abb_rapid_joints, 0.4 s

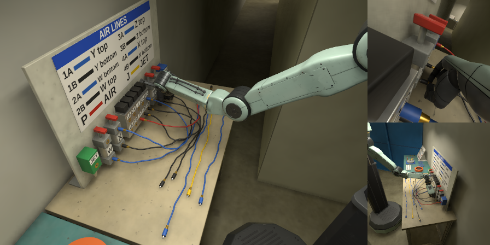R joints -25 40 52 -34 -69 84, 792 234 37, 20 17 -96, 68 -74 0, 0, tips 20 48 128, 24 69 131, 8 54 75, -14 52 67. Torso joints 705. Base. Camera -137 604 762, 66 -36 -66, -48 -88 0
MoveAbsJ [-25.5,39.8,51.6,-33.6,-68.9,83.9], vmax, fine, tool0;
g_MoveTo 0.0;
Set_thumb [19.7,48.4,127.8];
Set_index [24.2,69.1,131.2];
Set_middle [8.3,54.1,75.4];
Set_ring [-13.6,52.2,66.8];
Set_torso [704.9];
Set_base [0.0,0.0,0.0];

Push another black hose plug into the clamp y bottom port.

MoveAbsJ [-25.7,41.0,49.5,-33.9,-67.9,84.7], vmax, fine, tool0;
Set_thumb [25.4,69.6,114.8];
Set_index [29.2,47.2,116.2];
Set_middle [8.3,54.1,75.3];
Set_ring [-13.6,52.3,66.7];
Set_base [-0.1,0.0,0.0];
